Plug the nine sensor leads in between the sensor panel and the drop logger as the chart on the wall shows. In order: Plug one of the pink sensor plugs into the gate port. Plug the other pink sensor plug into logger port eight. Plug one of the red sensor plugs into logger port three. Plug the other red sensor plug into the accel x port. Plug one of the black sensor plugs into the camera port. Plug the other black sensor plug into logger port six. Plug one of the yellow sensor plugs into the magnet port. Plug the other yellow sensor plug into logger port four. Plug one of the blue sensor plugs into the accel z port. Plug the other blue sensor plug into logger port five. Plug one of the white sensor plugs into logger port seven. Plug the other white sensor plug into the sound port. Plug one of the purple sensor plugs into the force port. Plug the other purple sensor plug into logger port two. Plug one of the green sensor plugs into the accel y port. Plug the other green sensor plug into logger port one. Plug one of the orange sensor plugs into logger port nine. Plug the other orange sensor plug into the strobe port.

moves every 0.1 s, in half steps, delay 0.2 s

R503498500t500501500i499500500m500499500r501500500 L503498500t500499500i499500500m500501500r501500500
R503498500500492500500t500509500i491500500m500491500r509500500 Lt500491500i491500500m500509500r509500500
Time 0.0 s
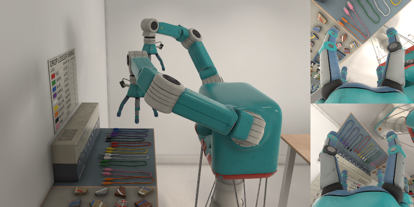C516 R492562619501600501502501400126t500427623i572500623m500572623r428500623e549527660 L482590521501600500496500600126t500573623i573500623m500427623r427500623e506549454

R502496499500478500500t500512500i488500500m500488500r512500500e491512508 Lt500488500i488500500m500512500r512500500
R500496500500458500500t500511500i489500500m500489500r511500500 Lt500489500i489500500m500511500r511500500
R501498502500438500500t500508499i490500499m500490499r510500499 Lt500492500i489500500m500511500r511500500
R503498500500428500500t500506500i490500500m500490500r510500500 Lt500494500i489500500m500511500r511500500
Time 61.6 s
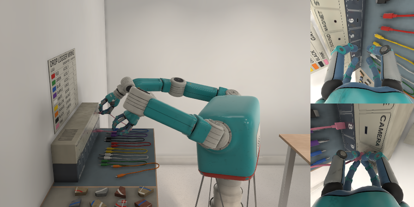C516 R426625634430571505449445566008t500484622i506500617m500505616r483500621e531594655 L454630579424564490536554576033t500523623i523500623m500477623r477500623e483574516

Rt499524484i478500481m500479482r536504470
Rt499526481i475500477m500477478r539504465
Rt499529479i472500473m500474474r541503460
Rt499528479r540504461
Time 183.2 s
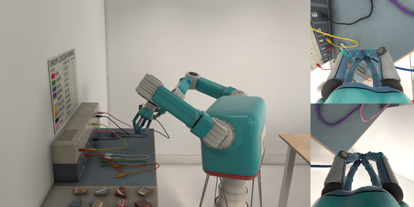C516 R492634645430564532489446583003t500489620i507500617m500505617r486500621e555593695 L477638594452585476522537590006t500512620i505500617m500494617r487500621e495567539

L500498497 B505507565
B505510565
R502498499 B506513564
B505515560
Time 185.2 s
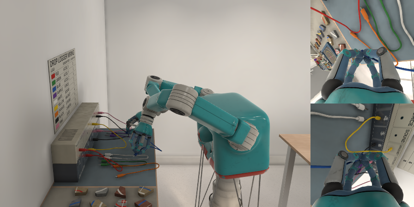C516 R468635587424564493448446566003t500489620i507500617m500505617r486500621e498593663 L480638536471585456473537589006t500512620i505500617m500494617r487500621e524567498

hold
R501498504 L500498503
R500498506 L498498504
hold
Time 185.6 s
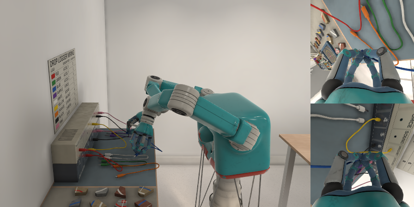C516 R468634587424564493448446566003t500489620i507500617m500505617r486500621e497593662 L481638535471585455473537589006t500512620i505500617m500494617r487500621e524567497

hold
hold
R502498499
R500496497 L502498499
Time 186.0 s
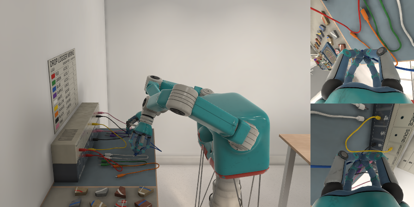C516 R468635588424564493448446566003t500489620i507500617m500505617r486500621e498593663 L480638536471585455473537589006t500512620i505500617m500494617r487500621e524567498

R492476499500502500500 L500496497498504501500
R479448503500502497500 L496494495498510504500
R463442503500504497500 L488492495497518505500
R448452500500506497500 L482490494494526508500
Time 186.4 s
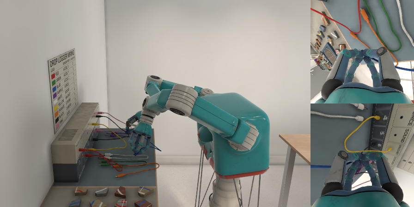C516 R467633588424564494449446566003t500489620i507500617m500505617r486500621e498592663 L480638536470585456474538589006t500512620i505500617m500494617r487500621e523567498

R438470492500504497500 L476490494493532511500
R433484483500504497500 L476488494493534511500
R432500479500504497500 L475488492493534511500
R434516475500504497500t500510495i490500494m500492495r519500488 L475488492493534511500
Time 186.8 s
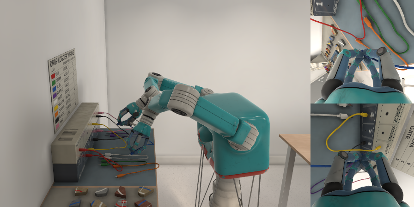C516 R454623587425567497450447568003t500489620i507500617m500505617r486500621e498588660 L475636535455580460492540591006t500512620i505500617m500494617r487500621e525566493

R451538479t500513492i486500490m500487491r523500484 L475488492493534511500
R477558485t500516489i482500486m500483487r528500479 L475488492493532511500
R494568490498500501500t500518487i480500483m500481484r530500476 L478488493495532510500
R498566491t500512493i487500491m500489492r523500485 L475488492493534511500
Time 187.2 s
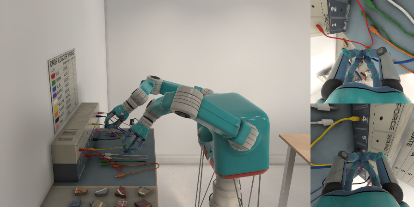C516 R442628582427568499450448569003t500489620i506500617m500505616r486500621e497592654 L469634534441575469509544589006t500512620i505500617m500494617r487500621e527567489

R495554488t500510494i490500494m500492495r520500488 L474488491493534511500e517502470
R488538489 L475486492493532511500
R482524489 L482488494495528510500
R481514490 L485492495498522507500
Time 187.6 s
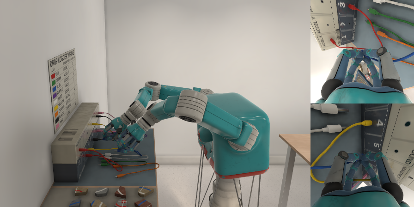C516 R439643580427568498450448570002t500489620i506500617m500504616r486500621e496601650 L462632532428568484530551581006t500512620i505500617m500494617r487500621e531568480

R486506493 L492494496498514504500
L499496498
hold
hold
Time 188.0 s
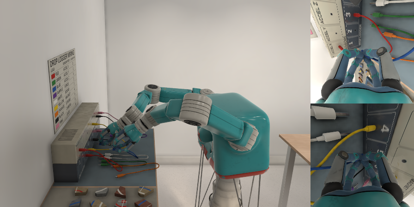C516 R436646578427568498450448570002t500489620i507500617m500505617r486500621e496603648 L459631531424564493538554575006t500512620i505500617m500494617r487500621e533569477

R492498499500494500500
R480498498500490500500
R476496499500490500500 L501496502
R475496498500490500500
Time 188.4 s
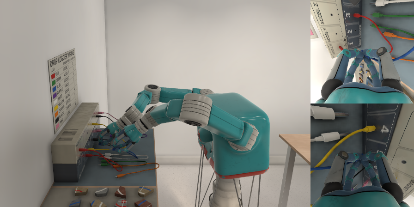C516 R435647578427568497449448569002t500489620i507500617m500505617r486500621e496603648 L459631531424564493538554575006t500512620i505500617m500494617r487500621e533569477

R479496500
R486496499
R493496498
R497496500
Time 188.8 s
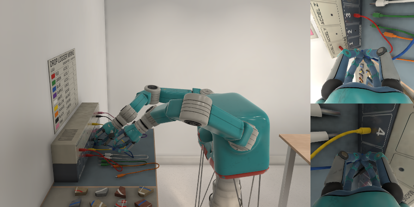C516 R429647577427568492445448565002t500489620i507500617m500505617r486500621e496603648 L459631531424564493538554575006t500512620i505500617m500494617r487500621e533569477

Rt500514492i485500490m500487491r525500484
Rt500517489i481500486m500483487r529500479
Rt500520486i477500481m500479482r532500474
Rt500522483i474500477m500476478r535500469
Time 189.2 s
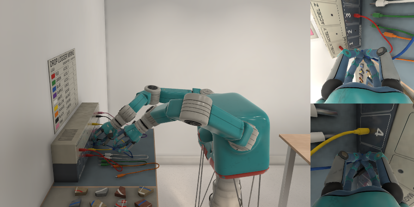C516 R428647577427568492445448565002t500489620i507500617m500504617r486500621e496604648 L459630531424564493538554575006t500512620i505500617m500494617r487500621e533569477

Rt500526479i470500471m500473472r539500462
R494498502
R488498502500500503500
R484498503500500506500
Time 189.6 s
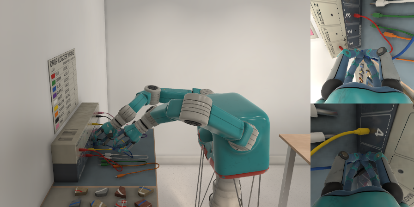C516 R428647577427568492445449565000t500490620i506500617m500503616r486500621e496604648 L459630531424564493538554575006t500512620i505500617m500494617r487500621e533569477

R481500503500500506500
R478500505501500507500
R475500505
hold
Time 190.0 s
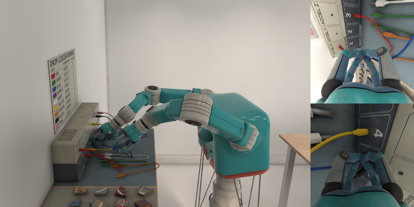C516 R427647577426567491445448565000t500490619i506500617m500503616r486500621e496604647 L459630531424564493538554575006t500512620i505500617m500494617r487500621e533569477

R484502506500502503500
hold
hold
R493500504t500514491i483500488m500484488r524500484
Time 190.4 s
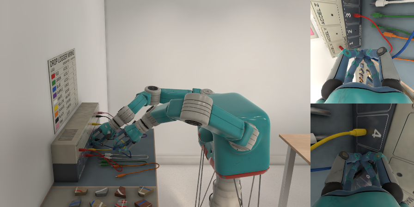C516 R426647577425566491446447565000t500490619i506500617m500503616r486500621e496605647 L459630531424564493538554575006t500512620i505500617m500494617r487500621e533569477

R500498500t500501500i499500500m500499500r501500500
Rt500498500i501500500m500501500r499500500
R500500500t500497500i502500500m500502500r498500500 L500494500
Rt500496500i502500499m500503499r498500499 L492482506
R503500500t500492501i507500501m500509502r495500500 L482468513499502498500
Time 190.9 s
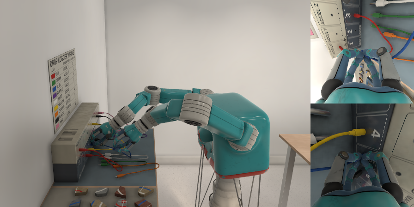C516 R426646577425565492447446565003t500489620i509500618m500505617r483500622e496604647 L459630531424564493538554575006t500512620i505500617m500494617r487500621e533569477

R508492501t500488503i510500503m500513504r493500501 L470460520500504497500
R518482500t500487503i511500504m500514505r492500501 L460458526502504496500
R533472501t500494502i509500504m500511504r496500501 L450470537500506497500
R544470502i506500503m500507503 L444488542500506497500
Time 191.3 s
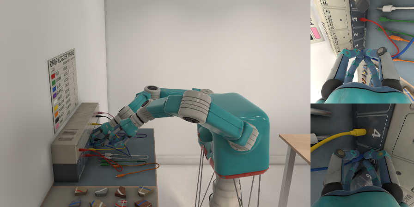C516 R427646577425565492447446565021t500479621i516500620m500514619r478500622e496604647 L453624535425566494541553574006t500512620i505500617m500494617r487500621e532567479

R558476500i504500502 L445500534500504497500
R572484499m500503501 L451502526500504497500e472512542
R581486499 L459506517
R582488498i501500500 L465508514
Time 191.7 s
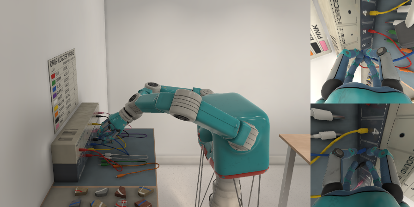C516 R438641577425565492447446565034t500475623i523500623m500523623r475500623e496600651 L441622543427568497545552573006t500512620i505500617m500494617r487500621e526569489

R580488498 L471512519
R572488499 L479512525
R547492500 L491504521
R518496500 L498498510
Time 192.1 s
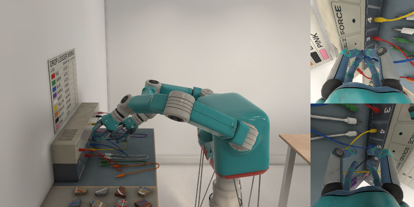C516 R455639577424565492447446565036t500475623i524500623m500524623r475500623e496597653 L434625547427568497546552573006t500512620i505500617m500494617r487500621e521572495

R504498499
hold
hold
L496498498500502500500
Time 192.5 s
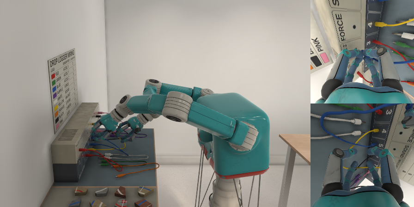C516 R459638577424565492447446565036t500475623i524500623m500524623r475500623e496596653 L432626549427568497546552572006t500512620i505500617m500494617r487500621e520573498

L490498498500502497500
L487498498
L487498498
L489498499500502500500
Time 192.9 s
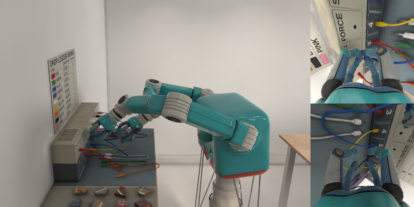C516 R459638577424565492447446565036t500475623i524500623m500524623r475500623e496596653 L430626548428569498547551572006t500512620i505500617m500494617r487500621e519574499

L489498499
L493498501500500500500
Lt500489493i490500492m500512491r520500487
Lt500486491i485500489m500516488r524500483
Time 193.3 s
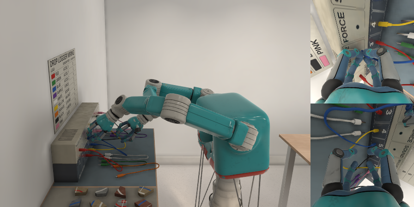C516 R459638577424565492447446565036t500475623i524500623m500524623r475500623e496596653 L428626548428569499548551572006t500512620i505500617m500494617r486500621e518576500

Lt500483488i482500485m500520484r528500479
L499496498t500480486i479500481m500523480r531500474
Lt500478483i476500477m500526476r534500469
Lt500476481i473500473m500528472r536500464
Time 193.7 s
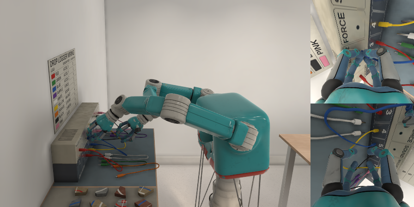C516 R459638577424565492447446565036t500475623i524500623m500524623r475500623e496596653 L428627548428569499548551572004t500511619i504500616m500494617r487500621e518576500

L494496500
L490498498500500503500t500477481
L485498497500500506500i474500474m500528473
L482498497500500506500
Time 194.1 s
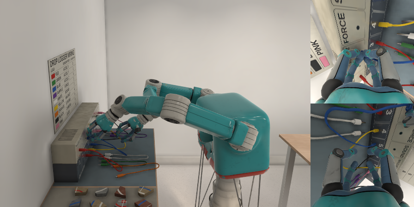C516 R459638577424565492447446565036t500475623i524500623m500524623r475500623e496596653 L427627548428569499548551572003t500510619i503500616m500494616r487500620e518576500

L478500495500500506500
L478500495500498506500
hold
L485500495
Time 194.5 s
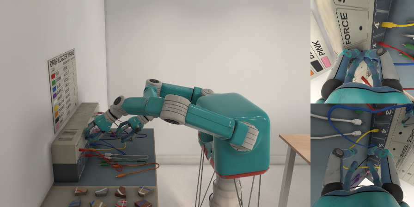C516 R459638577424565492447446565036t500475623i524500623m500524623r475500623e496596653 L425627548426567499546552571002t500510618i503500616m500494616r486500620e517577501

L485500495500500503500
hold
hold
R509502492501502492500 L493500498t500488492i485500488m500516488r522500486
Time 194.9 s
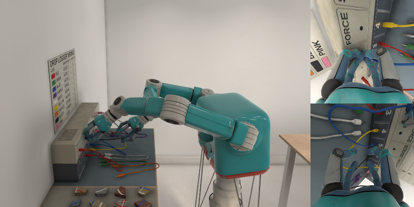C516 R460638577424565492447446565036t500475623i524500623m500524623r475500623e496596653 L425627548426567499546553572003t500510618i503500616m500494616r486500620e517577501

R522506486501502483500t500503500i495500500m500496500r504500500 L500498500t500501500i499500500m500501500r501500500
R536510480501502473500t500511500i488500500m500488500r511500500 Lt500502500i501500500m500499500r499500500
R546512477501504467500t500511500i488500500m500488500r511500500 L500500500t500502500i502500500m500498500r498500500
R549514474503504466500t500511500i489500499m500488499r512500500 L503502500t500503500i503500499m500498499r498500499
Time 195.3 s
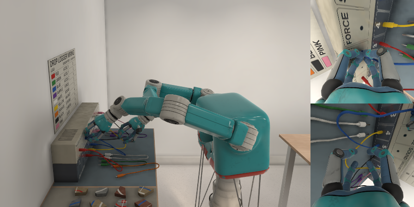C516 R463640575430571493443450565033t500477623i522500623m500523623r477500623e496596651 L426626548425566498546553572006t500512619i504500617m500493618r485500621e517577501

R550514473503504466500t500505500i493500499m500494499r505500500 L503500500
R552512472501504465500t500504500m500495500r505500500 L511490501i502500500r498500500
R552510472503504466500t500503498i494500497m500494497r506500497 L523478499t500502500m500499500
R549510474503504469500t500511494i484500491m500484491r517500491 L536470496t500501500
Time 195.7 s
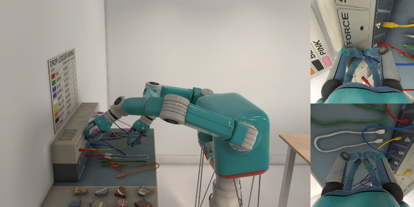C516 R474644569451587497434466567009t500488623i511500623m500511623r488500623e497597644 L426626548425566498545553572011t500515619i508500616m500490617r482500620e517577500

R543512479501504470500t500503499i495500498m500495498r505500498 L548470488t500502502i507500503m500495503r498500501
R525522486501502476500t500508496i488500493m500487493r512500493 L555476466t500504503i511500505m500491504r497500502
R510530494502502480500t500502499i496500498m500495498r504500498 L561482445t500506503i512500505m500490505r496500502e543470437
R504540499501500483500t500499502i503500502m500502502r498500502 L556488442i510500504m500491504
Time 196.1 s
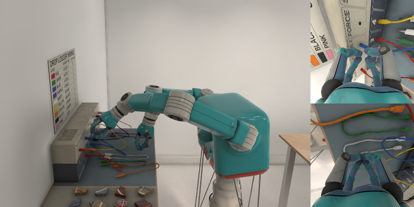C516 R484647564473596499430481568002t500492622i507500622m500507622r493500622e497600637 L434621546425566498545553572016t500517620i511500618m500488618r481500621e521572496

R506540500500500484500t500500501i498500499m500498499r502500499 L544490452t500504502r497500501
R524526501500500484500t500501499m500496498 L524496472m500496501
R548508501500500482500t500499500i501500500m500501500r499500500 Li502500501
R566504504500500482500t500498501 L503496500t500501500
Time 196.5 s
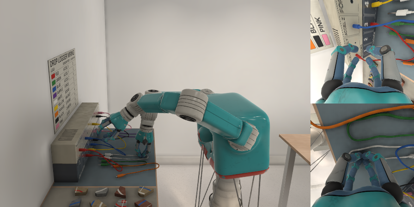C516 R487656563487599500428491569002t500493622i508500622m500508623r492500622e497607636 L445619535425566498545553572032t500523623i522500622m500478623r477500623e531567482

R572504504500500482500t500498502i501500501
R575512502502500480500t500500501i497500499m500496498r502500499 Li501500500
R575518502502500480500t500503498i492500496m500490495r507500497
R576522503503498479500t500506496i489500494m500488494r511500494
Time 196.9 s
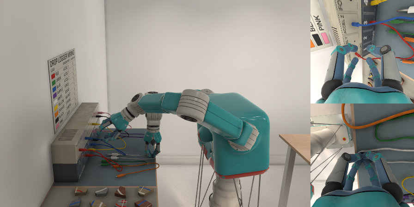C516 R500656564500600499427500569003t500492622i509500623m500509623r492500622e497609636 L445619534425566498545553572034t500524623i523500623m500477623r477500623e531567482

R574514503502500480500t500499500i502500501m500502501r499500501
R568500503500500482500t500498501
R541496502
R513496500
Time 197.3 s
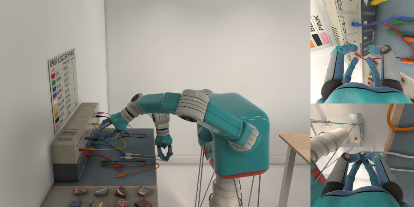C516 R518659564516599501428511569004t500491622i509500623m500509623r492500623e497615635 L445619535425566498545553572034t500524623i524500623m500477623r477500623e531567482

hold
hold
R511498501500500497500
R523496502500500494500
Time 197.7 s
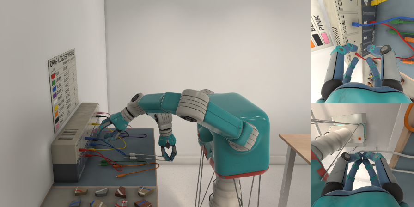C516 R519659564517598501428512569005t500491623i509500623m500509623r491500623e497615635 L445619535425566498545553572034t500524623i524500623m500477623r477500623e531567482

R517474501500500494500 L503496500
R503444500t500498500i502500500m500502500r497500500
R490440501500500503500t500489500i511500500m500511500r489500500
R484456503500500506500t500487500i513500500m500513500r487500500
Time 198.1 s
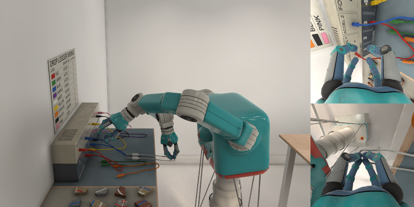C516 R522655564521598501429514569005t500490623i509500623m500509623r491500623e498615634 L445619535425566498545553572034t500524623i524500623m500477623r477500623e531567482

R477474507500500513500
R468486509498500523500
R465492511498500528500
R462494514499500533500
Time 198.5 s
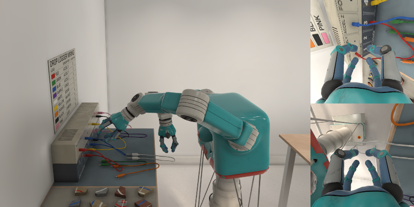C516 R517647565513599501428509569029t500478623i521500623m500521623r480500623e497608635 L445619535425566498545553572034t500524623i524500623m500477623r477500623e531567482

R461494512499500533500
R461490512500500531500
R463490513500500531500
R463490513500500531500
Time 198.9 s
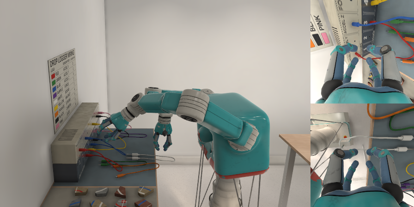C516 R507646568487599499428491568032t500477623i522500623m500522623r478500623e497601639 L445619535425566498545553572034t500524623i524500623m500477623r477500623e531567482

R463488513499500530500
R461488512499500530500
R461490512497500531500
R463490513497500531500
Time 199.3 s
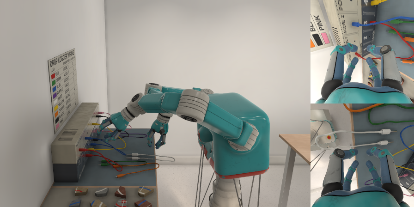C516 R499644571467594499431476568032t500477623i522500623m500523623r478500623e497598641 L445619534425566498545553572034t500524623i524500623m500477623r477500623e531567482

R463490513500500531500
R462492511500500531500
R461492512499502533500
R456492513499502533500
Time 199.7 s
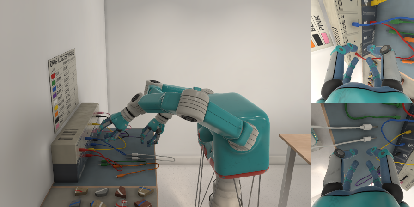C516 R488643574443582498439460569032t500477623i522500623m500523623r478500623e497594644 L445619534425566498545553572034t500524623i524500623m500477623r477500623e531567482

R461494512500500531500
R465496511499500527500
R478496508500500518500
R493496504499500508500
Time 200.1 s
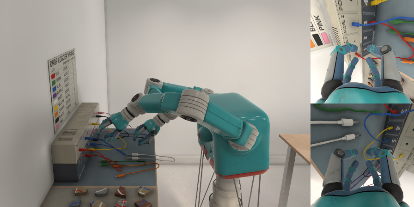C516 R479642576427569498449448569032t500477623i522500623m500523623r478500623e497593645 L445619534425566498545553572034t500524623i524500623m500477623r477500623e531567482

hold
hold
R503506485t500498500i502500500m500502500r497500500
R506518466i503500500
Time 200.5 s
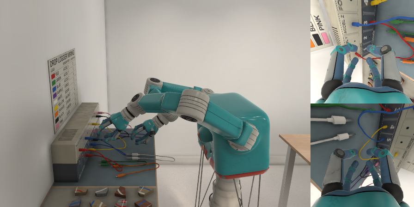C516 R477641577423564498453446569032t500477623i522500623m500523623r478500623e497593646 L445619535425566498545553572034t500524623i524500623m500477623r477500623e531567482

R506526455500502500500m500502500
R506530455
R504530471
R501526489
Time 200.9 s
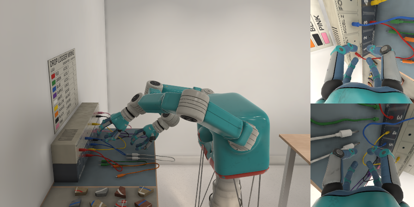C516 R478647568423564499453446570035t500475623i525500623m500524623r475500623e498597637 L445619534425566498545553572034t500524623i524500623m500477623r477500623e531567482

R499524498
R496522501
R497512500
R500504500
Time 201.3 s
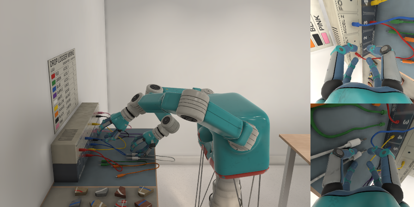C516 R477653567423564499453446570035t500476623i525500623m500525623r476500623e498600635 L445619534425566498545553572034t500524623i524500623m500477623r477500623e531567482

hold
Rt500498501
Rr497500501
Rt500497501
R501504502t500497502r496500502
R501508502t500496502
R500514500t500501501i496500500m500496500r501500501
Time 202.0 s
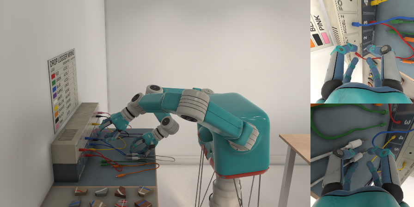C516 R477653567423564498453446570034t500477622i525500623m500525623r477500622e498600635 L445619535425566498545553572034t500524623i524500623m500477623r477500623e531567482

R498516501t500510501i489500500m500489500r510500501
R498516501t500510501i489500500m500488500r510500501
Rt500506501i489500500m500489500r505500501
Rt500509494i484500491m500484491r515500491
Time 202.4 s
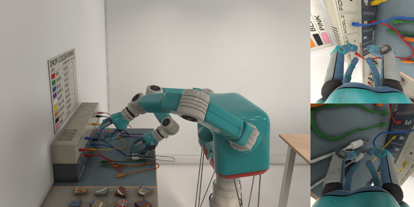C516 R477654566423564498453446570022t500484623i520500623m500520623r484500622e498601635 L445619535425566498545553572034t500524623i524500623m500477623r477500623e531567482

Rt500522483i471500475m500471475r531500474
Rt500527477i468500468m500468467r537500465
Rt500531475i470500471m500471471r540500462
Rt500532475r540500462
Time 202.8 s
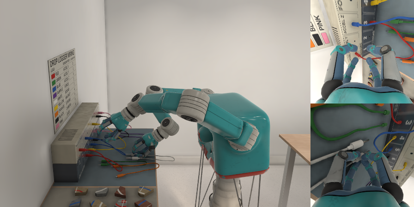C516 R477654566423564498454446570005t500485622i506500616m500504616r486500621e498601635 L445619535425566498545553572034t500524623i524500623m500477623r477500623e531567482

Rm500472473r540500461
Ri471500472
hold
hold
